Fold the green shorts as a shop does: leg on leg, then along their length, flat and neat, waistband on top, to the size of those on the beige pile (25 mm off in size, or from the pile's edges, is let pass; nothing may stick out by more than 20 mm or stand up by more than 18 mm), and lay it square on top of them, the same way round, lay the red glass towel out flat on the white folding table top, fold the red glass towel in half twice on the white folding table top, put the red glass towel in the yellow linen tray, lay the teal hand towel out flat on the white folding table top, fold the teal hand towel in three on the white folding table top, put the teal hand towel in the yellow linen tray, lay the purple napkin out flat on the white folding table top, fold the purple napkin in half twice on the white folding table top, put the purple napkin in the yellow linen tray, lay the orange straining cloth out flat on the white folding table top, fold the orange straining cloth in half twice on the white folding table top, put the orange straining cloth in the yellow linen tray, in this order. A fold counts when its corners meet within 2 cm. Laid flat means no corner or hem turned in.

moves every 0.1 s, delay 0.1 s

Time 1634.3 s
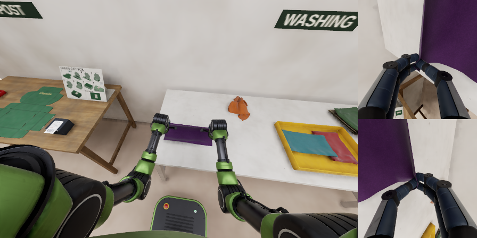C552 R561694379511568572511427567000t500495646i512504647m488502647e557654265 L479694389511569572489573432000t500505646i512495647m488495648e455654277 E508552

R501512508496500501500 L501512508496500501500
R501509506 L500509506497500501500
R500505502498500500500 L500505503
hold
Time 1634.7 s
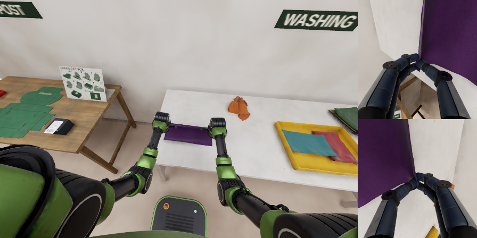C552 R561699382511572569512430571000t500495646i512504647m488502647e557652270 L480698393510572569488569429000t500505646i512495647m488495648e456653282 E508552

hold
hold
hold
R500497497501500500500 L500497497
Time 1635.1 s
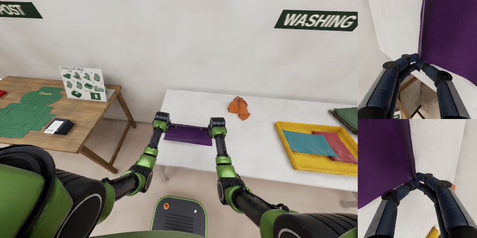C552 R561699383511572568512431571000t500495646i512504647m488502647e557652271 L480699393510572568488569429000t500505646i512495647m488495648e456652283 E508552

R500494495502500500500 L500495495501500500500
R499491491503500499500 L500491491502500499500
R499488488503500499500 L499488488503500499500
R498487485503500499500 L499486486504500499500
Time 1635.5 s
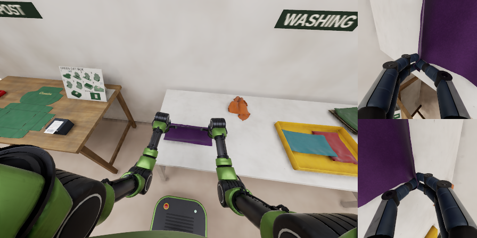C552 R561697381511571570512429570000t500495646i512504647m488502647e557652268 L480697391511571569489570430000t500505646i512495647m488495648e455653281 E508552

R498486485504500499500 L499487486504500500500
R498487485504500499500 L499487486504500500500
R498487486504500499500 L499488486504500499500
R498487485504500500500 L499487485504500499500
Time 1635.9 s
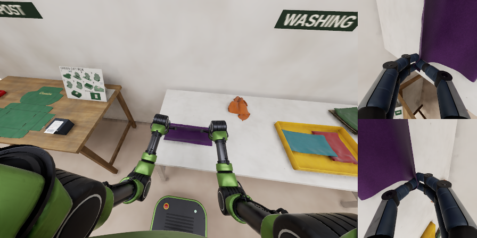C552 R560693376512568573511426567000t500495646i512504647m488502647e557654262 L479693387511568572489573433000t500505646i512495647m488495648e454655276 E508552

R498487485504500500500 L499488484504500499500
R498488484504500500500 L499487484504500499500
R498487485504500499500 L498487485
R498487485504500499500 L498487485503500500500
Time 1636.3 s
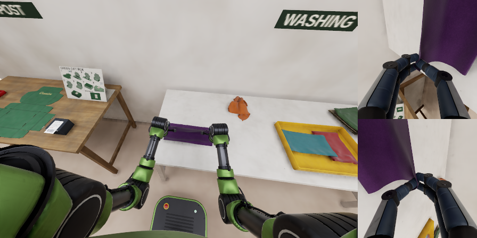C552 R559688371512564576511423563000t500495646i512504647m488502647e557656256 L479688382512564576490577436000t500505646i512495647m488495648e453656269 E508552

R498487485504500499500 L498487486504500500500
R498488485 L498487486504500500500
R498488484503500499500 L498487485504500499500
R498488485504500499500 L498487485503500499500
